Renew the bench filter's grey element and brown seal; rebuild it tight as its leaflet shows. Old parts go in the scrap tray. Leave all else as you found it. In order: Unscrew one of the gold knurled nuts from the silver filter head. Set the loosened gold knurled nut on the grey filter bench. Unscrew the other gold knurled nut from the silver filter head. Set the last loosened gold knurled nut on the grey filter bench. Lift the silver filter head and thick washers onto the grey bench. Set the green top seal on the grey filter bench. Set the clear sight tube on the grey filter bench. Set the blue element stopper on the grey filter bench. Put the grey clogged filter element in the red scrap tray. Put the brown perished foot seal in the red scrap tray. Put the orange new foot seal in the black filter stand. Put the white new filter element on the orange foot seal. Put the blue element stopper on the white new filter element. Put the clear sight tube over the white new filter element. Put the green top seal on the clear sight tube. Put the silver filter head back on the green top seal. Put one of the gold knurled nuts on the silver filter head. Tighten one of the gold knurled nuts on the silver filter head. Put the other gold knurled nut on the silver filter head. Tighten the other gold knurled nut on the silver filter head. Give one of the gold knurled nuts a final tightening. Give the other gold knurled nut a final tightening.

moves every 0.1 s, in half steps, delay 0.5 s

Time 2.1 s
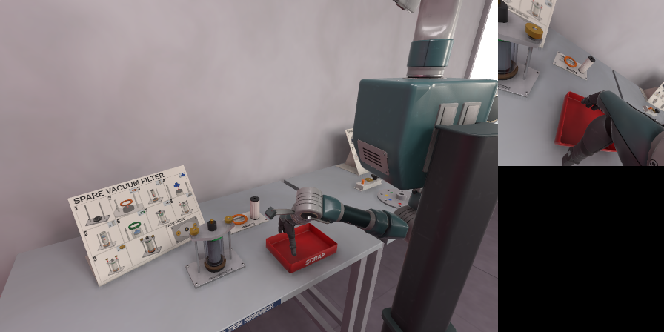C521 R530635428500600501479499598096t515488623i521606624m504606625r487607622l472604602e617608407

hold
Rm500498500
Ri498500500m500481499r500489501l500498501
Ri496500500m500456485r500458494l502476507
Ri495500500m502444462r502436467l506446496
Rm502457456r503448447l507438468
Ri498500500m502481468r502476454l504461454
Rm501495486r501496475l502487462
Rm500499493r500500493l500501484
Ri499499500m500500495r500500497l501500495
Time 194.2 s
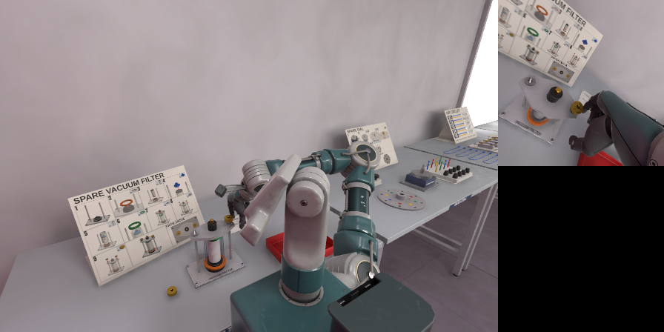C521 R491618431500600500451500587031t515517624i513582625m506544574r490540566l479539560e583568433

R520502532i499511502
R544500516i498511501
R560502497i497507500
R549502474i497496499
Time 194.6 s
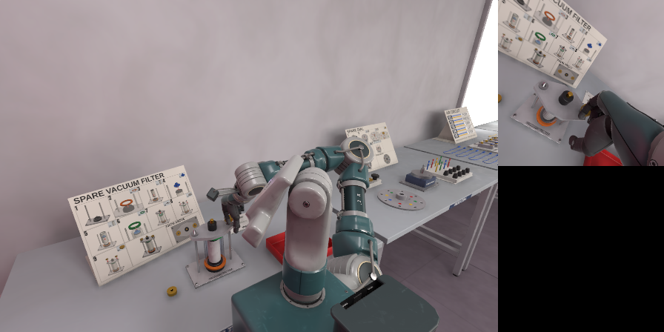C521 R484618427501600500451500587023t515517624i516566624m506544574r490540566l479539560e574565433

R519500457i498488500
R477500463i499488500
R451500481i500491500e451476497
R443502506
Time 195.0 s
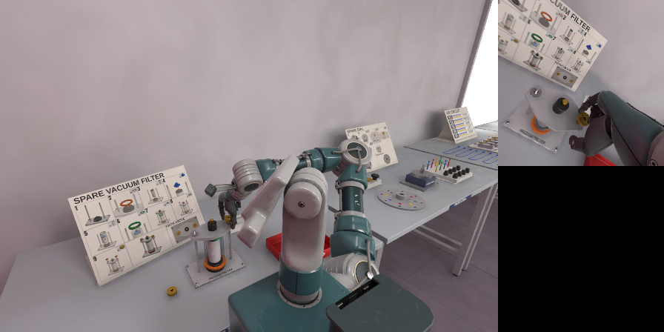C521 R484618433500600500450500587031t515518624i518584626m506544574r490540566l479539560e578568434

R454504528i500504500
R486504537i500509501
R521502536i499512501
R548502515i498512501
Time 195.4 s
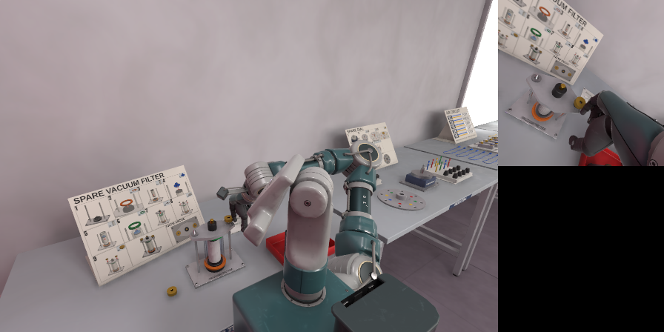C521 R490618427500600500452500588027t515517624i514576625m506544574r490540566l479539560e580567433

R562502497i497507500
R548500472i497495500
R517500458i500490500
R476500465i500492500
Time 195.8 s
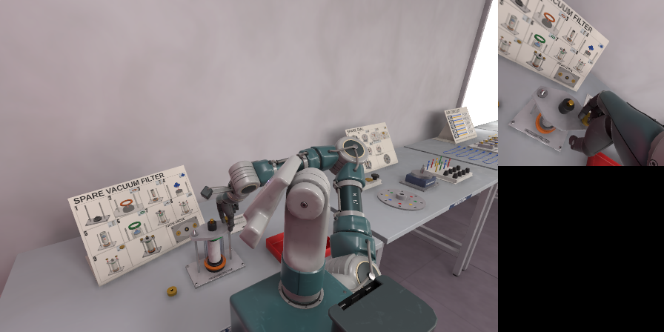C521 R481618430500600500450500587023t515518624i516568624m506544574r490540566l479539560e573566434

R451500483i501495500e452478499
R443502506i501500500
R454504528i501506501
R486504539i500509501
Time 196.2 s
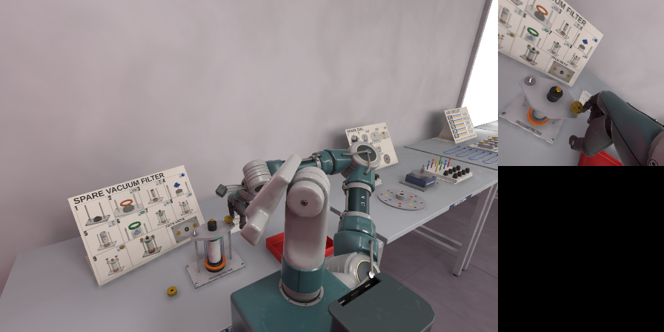C521 R491619431500600499451500587031t515518624i514584625m506544574r490540566l479539560e583569433

R521502536i499511501
R548500515i498509501
R559500494
R543500469i498494500
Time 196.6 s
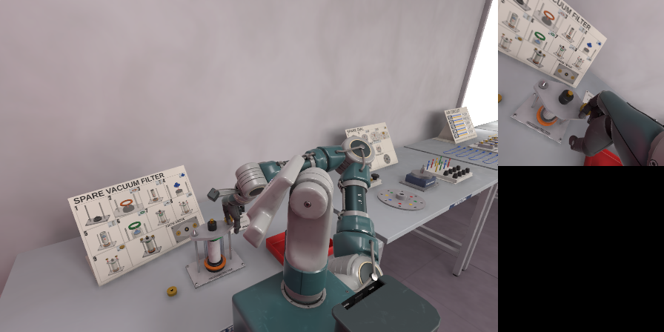C521 R484618427500600500451500587023t515517624i515568624m506544574r490540566l479539560e575565433

R515500456i500490500e503486489
R477500465i501491499
R454500484i502494499
R446502509
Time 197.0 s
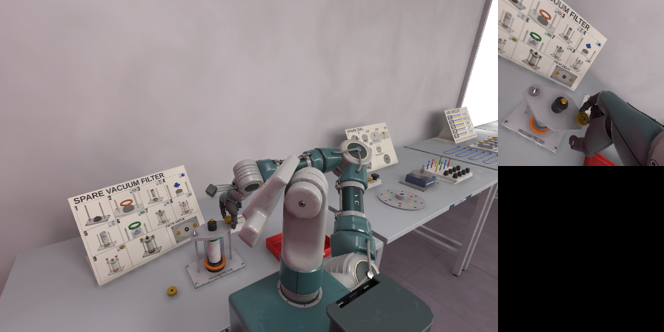C521 R485619433500600500451500587032t515518624i516585626m506544574r490540566l479539560e578568434

R456504529i501505501
R486504537i500509502
R518502534i499511502
R546500516i498510501
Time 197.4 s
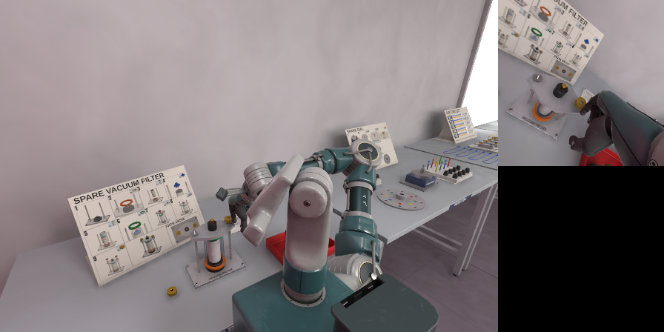C521 R490619427500600500452500588027t515517624i514575625m506544574r490540566l479539560e580566432

R560502497i498504500
R542502488i498495500
R516500489i499490500
Ri499492500
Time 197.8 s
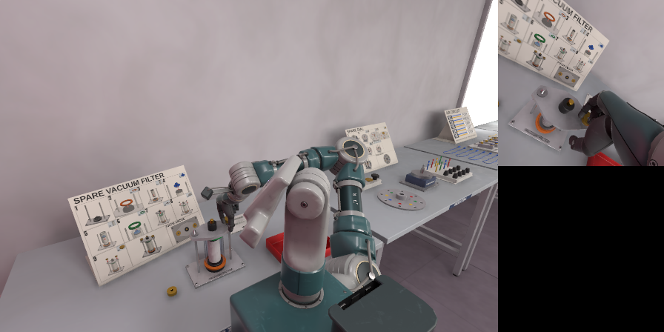C521 R481619430500600500451501587025t515518624i517570625m506544574r490540566l479539560e573566434

Ri500493499
Ri501493499
hold
R500500492i502495500
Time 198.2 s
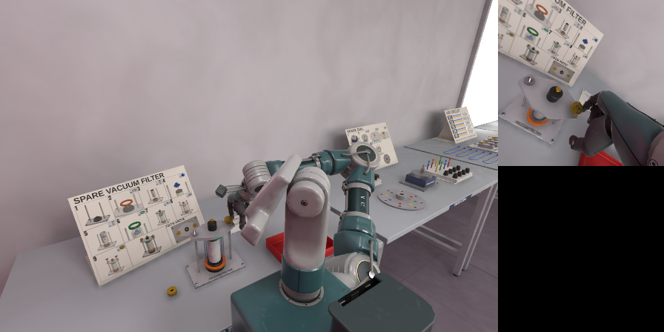C521 R491619432500600500451500587031t515517624i515584626m506544574r490540566l479539560e583569434

R500500479e500492494
R497502470
R479502471i501499500
R459502481i501501500
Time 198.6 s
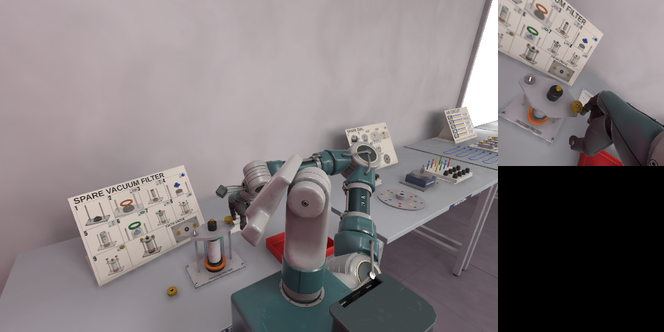C521 R490619432500600500451501587028t515517624i513577625m506544574r490540566l479539560e582569434

R448502500i501504501
R454502521i500508501
R479502535i500510501
R506502536i499507501
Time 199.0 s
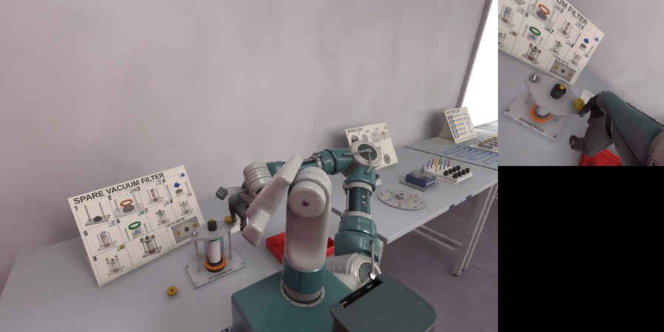C521 R490619429500600500451500587026t515518624i515573625m506544574r490540566l479539560e582567433

R533500520e539512499
R546498501
R546498479i499496499
R533498463i499491499
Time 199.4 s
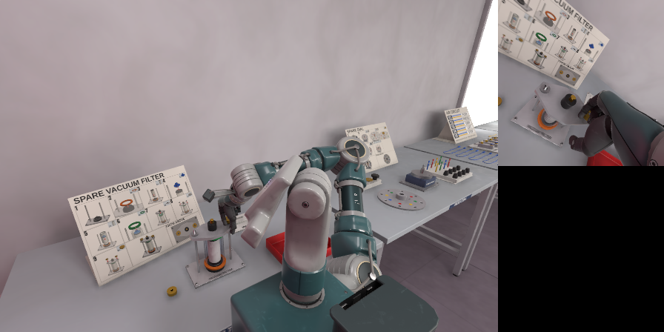C521 R481619428500600500451500587025t515518624i516571625m506544574r490540566l479539560e573565434

R503498460i500488499
R479498462i502489499
R477498469i502493499
R490496478i502499500
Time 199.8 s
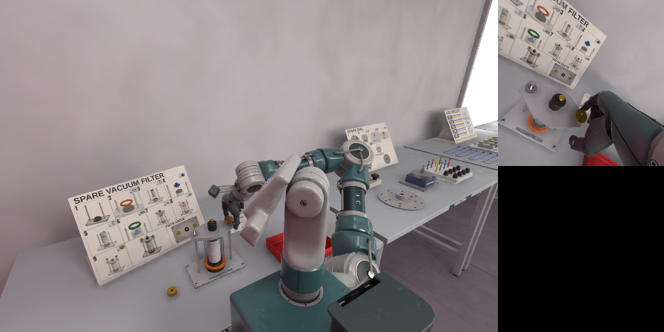C521 R486620434500600499451501587032t515518624i515585626m506544574r490540566l479539560e579568434

R501484489i501501501
R502470493i500503501
R489466484i499504501e490480486
R471472471e468470484
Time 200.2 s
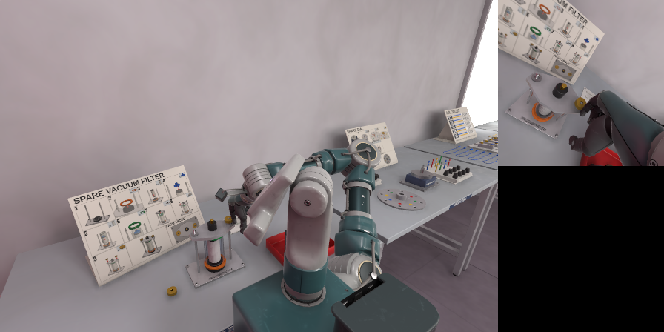C521 R490619427500600500452500588026t515517624i514573625m506544574r490540566l479539560e580566433

R449484452
R435494440500498500500
R427506434500494500500
R423516435500490500500e408478483
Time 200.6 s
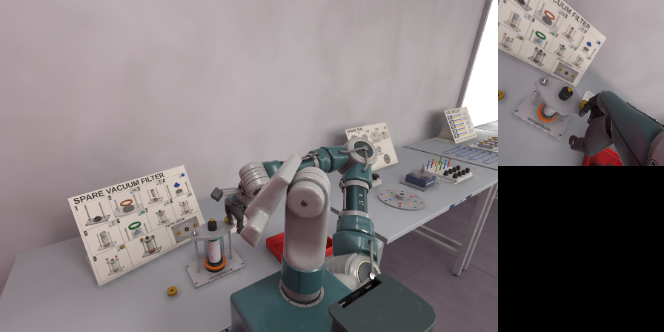C521 R488616425500600500451500587026t515518624i516573625m506544574r490540566l479539560e579565432

R422532439500486500500e408488485
R424544445500484500500e409500489
R425558457500482500500e414514498
R427568471501482502500e420526502
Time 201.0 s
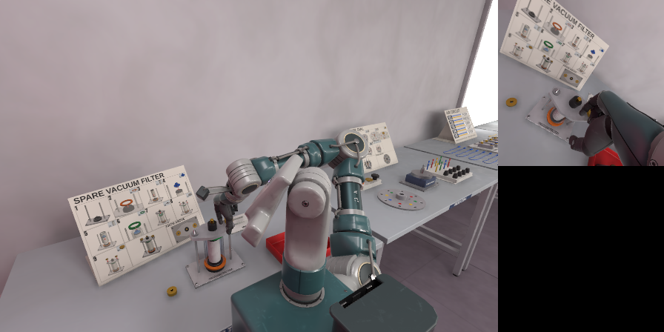C521 R479612416500600500451500587027t515518624i515576626m506544574r490540566l479539560e567558429

R429574485499482502500e427536506
R432576496499484502500
R438578503501486502500
R450580506501488502500
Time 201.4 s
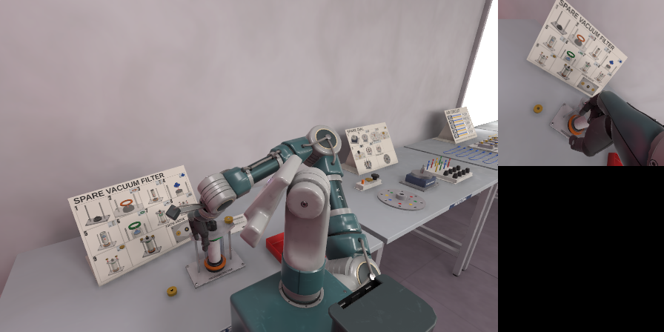C521 R462619404501600500443501582027t515518624i515576626m506544574r490540566l479539560e547555425

R466572506501492502500
R483562505500496500500e473532508
R494546502e482520503
R499530498
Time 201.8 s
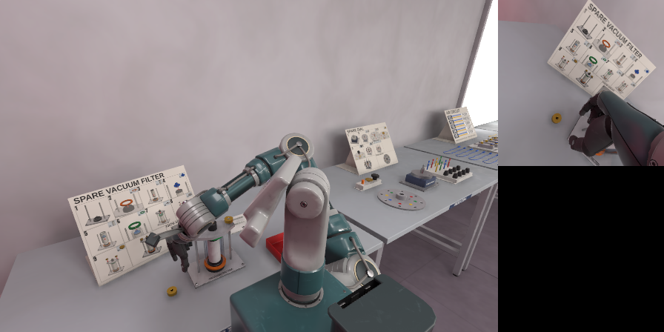C521 R447634400501600499433501574028t515518624i515576626m506544574r490540566l479539560e530561426

R501516498
R500506500
hold
hold
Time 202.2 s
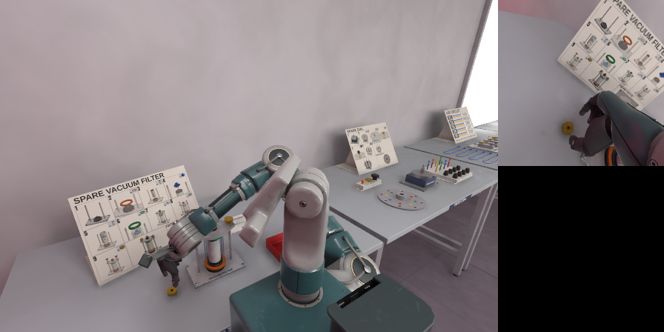C521 R439649402501600499428501570028t515518624i515576626m506544574r490540566l479539560e521570428

hold
hold
hold
hold
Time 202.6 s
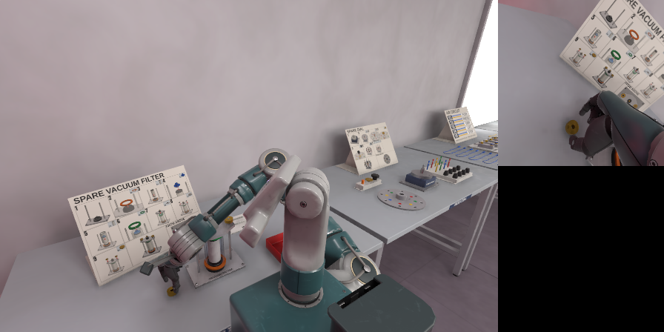C521 R439654402501600500428501570028t515518624i515576626m506544574r490540566l479539560e519572428

hold
R502514499501498502500
R504526499
R504528499
R501522498
R499514496
R499506498
hold
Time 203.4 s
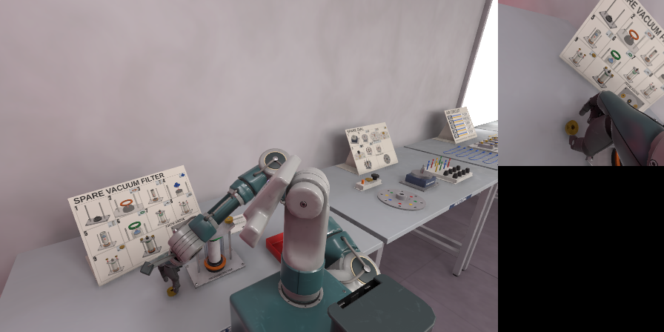C521 R439655402500600500428500569028t515518624i515576626m506544574r490540566l479539560e519573429

hold
hold
Rt500505500i500494500
hold
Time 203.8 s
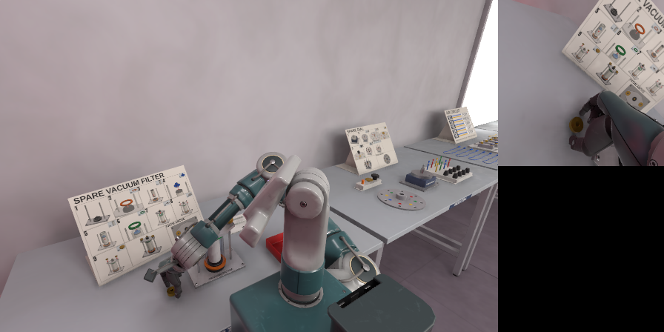C521 R439660402500600500428500569028t515518624i515576626m506544574r490540566l479539560e518575430

Rt500505500i500494500
Rt500504500i500494500
Rt500504500i500494500
Ri500493500
Rt500504500i500493500
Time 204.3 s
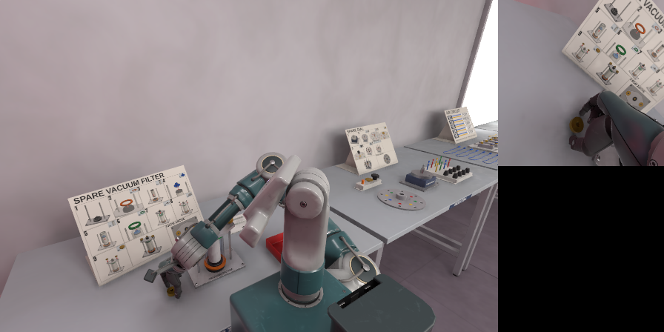C521 R439660402500600500428500569026t515518624i515575626m506544574r490540566l479539560e518576430

Ri500495499
Rt501510498i502490497m500500498r500500498l500501498
Rt501516495i503484494m500500497r500500497l501500497
R501490498t501518495i503483494
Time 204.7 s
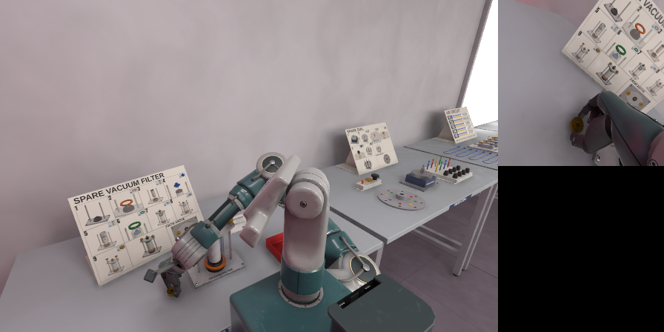C521 R439660402500600500428500569017t515524624i515568626m506544574r490540566l479539560e518576430

R501474498t501519495i502482494m500500497r500500497l501500497
R501448502501498502500m500500497r500500497e522472496
R502426508500494500500t502519495m500500497l500500498e537462498
R506410515500486500500m500500497r500500497l500500498e553464504
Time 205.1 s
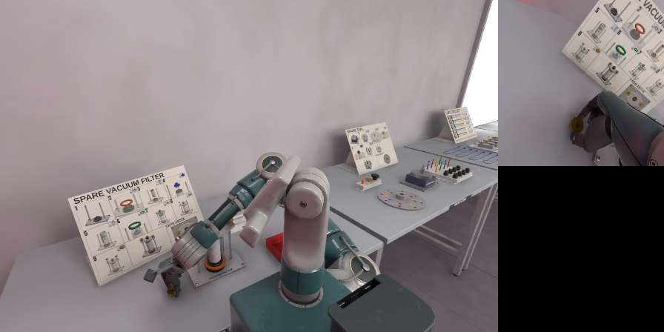C521 R439660402500600500428500569015t515525625i515565626m506544574r490540566l479539559e518576430

R510400520500480500500
R515394525500476500500m500500497r500501497l500501498
R522394525500472500500
R530400531500472500500m500500497r500501498l500501498e578490517
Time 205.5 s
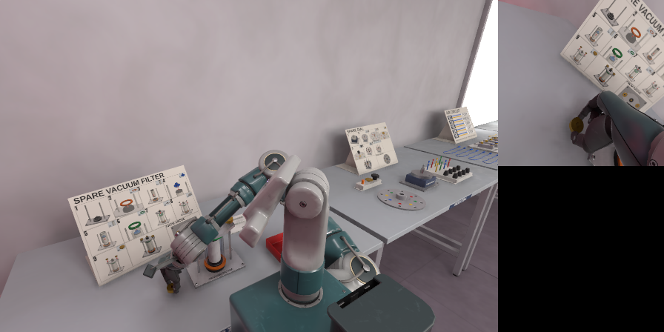C521 R439654403499600500427500569013t515525624i515564625m507544570r490540562l479539556e520572429

R536406538501472502500e578498517
R541414540501474502500m500501498r499501498l500501499e574506518
R543424542502478499500
R538444539501484498500
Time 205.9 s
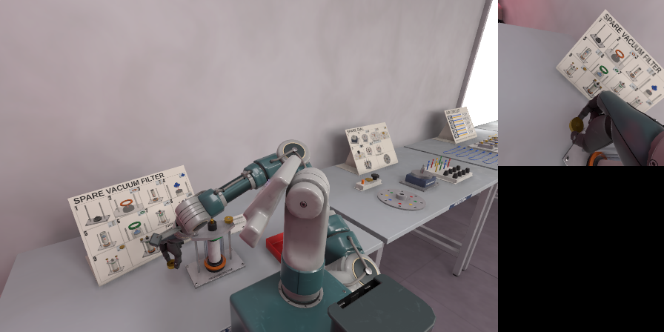C521 R441634407500600500419500559013t515526624i515564625m507544567r490540559l479540553e533566431

R532468530499490498500m500500499r500502499
R520490519500494500500
R509510508
R501516498
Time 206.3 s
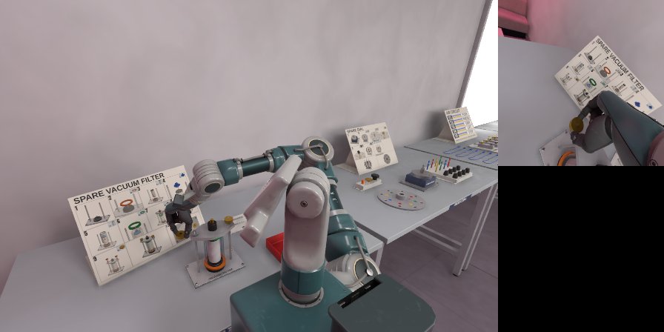C521 R449614415499600500409499541014t515526624i515564625m507545564r490541557l478541552e550565435

R499512496
hold
hold
hold
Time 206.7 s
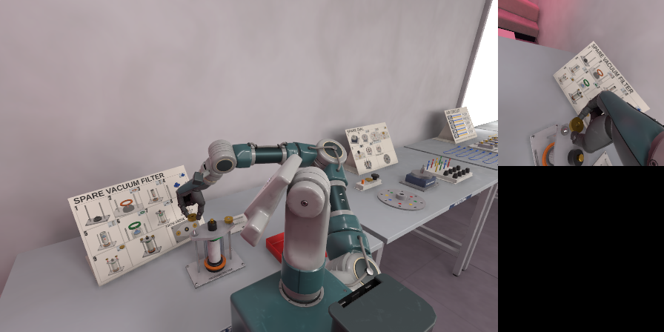C521 R456606422500600500406500533014t515526624i515564625m507545563r490543556l478541551e559568437

R499500496
hold
hold
hold
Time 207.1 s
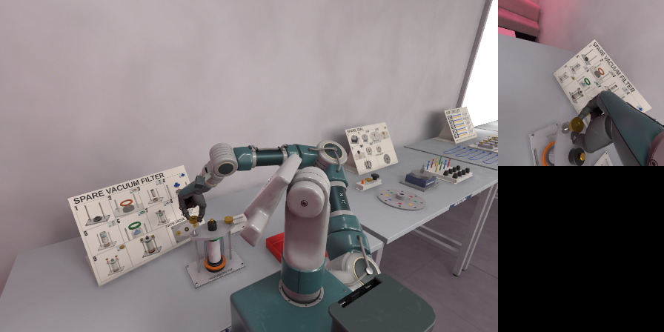C521 R457608422500600500406500533014t515526624i515564625m507545562r490543556l478541551e559569438

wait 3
R497512497
R497522497
R498528499e501506504
R499526498
R499522496
R499518496
R499516496
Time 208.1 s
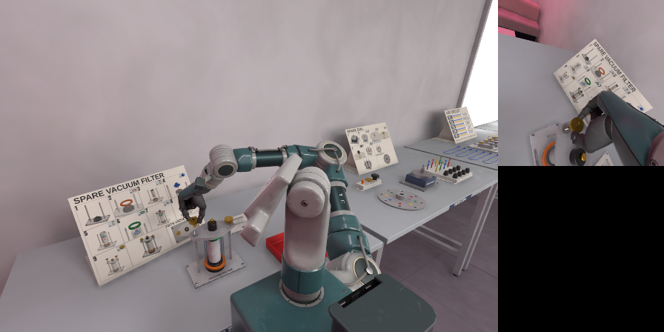C521 R456610422500600500406500533014t515526624i515564625m507545562r490543556l478541551e559569438

R499514498500502500500
R499508498500516500500
R499502498500532500500
R499502496500548500500
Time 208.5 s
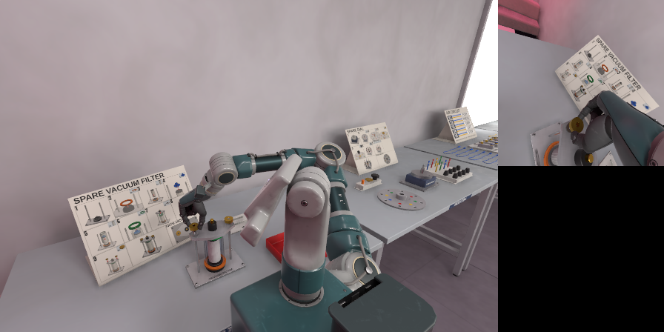C521 R456615422500600500406500533014t515526624i515564625m507545562r490543556l478541551e559570439

R499500496499560498500e470454467
R499502498501564498500
R499502498502564499500
R499500498500552500500
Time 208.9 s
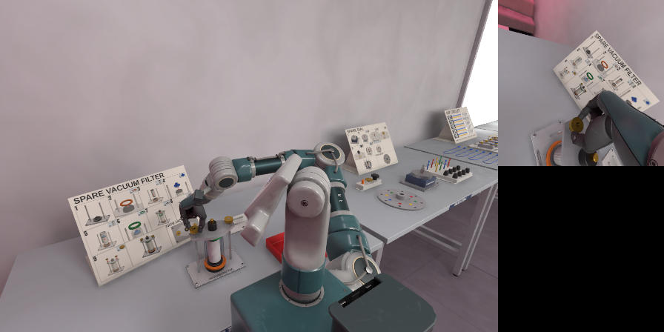C521 R456618422499600500408499540014t515526624i515564625m507545562r490543556l478541551e558571439

R499502498500536500500
R499502498502518499500
hold
R499502498499500498500
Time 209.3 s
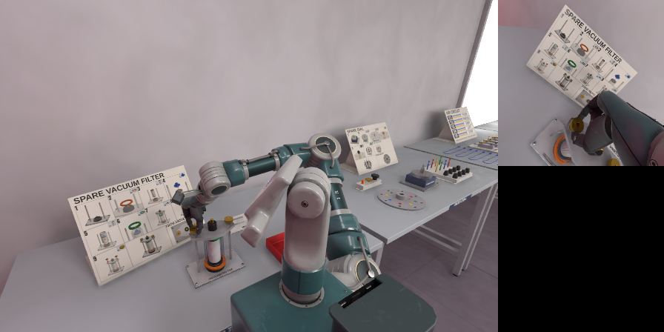C521 R456618422500600500433500575014t514526624i515564625m507545562r490543556l478541551e552562433

hold
hold
R499500498500500500500t505519495i503483495
hold
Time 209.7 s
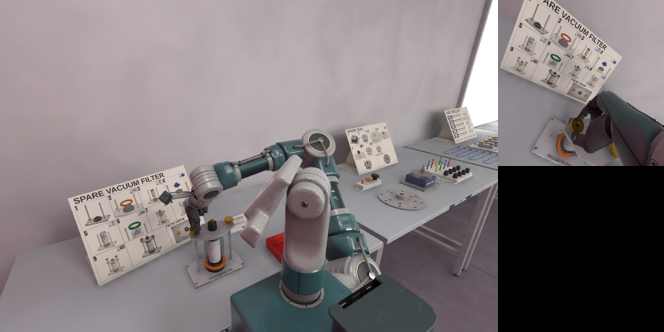C521 R456617422499600501452499588014t514525624i515564625m507545562r490543556l478541551e547558429

hold
hold
Rt502516496i502486496
Rt501507499i501494499
